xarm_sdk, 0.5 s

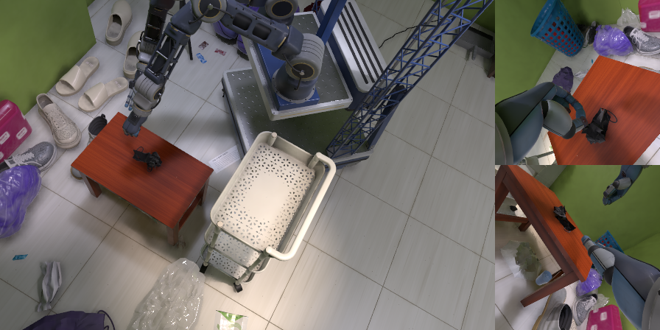R 729 -70 382, 15 23 -96, 52 81 27, 25, tips 46 87 62, 22 120 81, 4 129 86, -15 122 82. L 780 141 510, -12 -8 -99, -80 -58 14, 0, tips 14 -34 91, 16 -42 91, 6 -38 54, -8 -36 48. Camera 794 878 1842, -25 -35 -90, -95 28 16
right.set_servo_cartesian([729.0, -70.4, 382.0, 164.2, 0.0, 147.6])
right.set_gripper_position(262)
right.move_thumb(46.2, 87.1, 62.3)
right.move_index(22.0, 120.5, 81.1)
right.move_middle(3.5, 128.5, 85.7)
right.move_ring(-15.0, 121.8, 81.8)
left.set_servo_cartesian([780.3, 140.6, 509.6, 171.8, 0.1, -54.3])
left.set_gripper_position(0)
left.move_thumb(14.4, -34.0, 90.7)
left.move_index(16.1, -42.0, 91.4)
left.move_middle(5.6, -37.6, 54.0)
left.move_ring(-8.3, -35.7, 48.2)

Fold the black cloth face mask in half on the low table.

right.set_servo_cartesian([728.9, -70.4, 382.1, 164.2, 0.0, 147.6])
right.set_gripper_position(259)
right.move_thumb(46.3, 87.0, 62.3)
right.move_index(22.0, 120.4, 81.2)
right.move_middle(3.4, 128.7, 85.6)
right.move_ring(-14.9, 121.8, 81.8)
left.set_servo_cartesian([790.3, 112.9, 483.4, 172.0, -0.5, -61.2])
left.move_thumb(15.4, -38.4, 88.4)
left.move_index(16.8, -38.2, 89.2)
left.move_middle(5.5, -37.2, 54.5)
left.move_ring(-8.3, -35.7, 48.1)
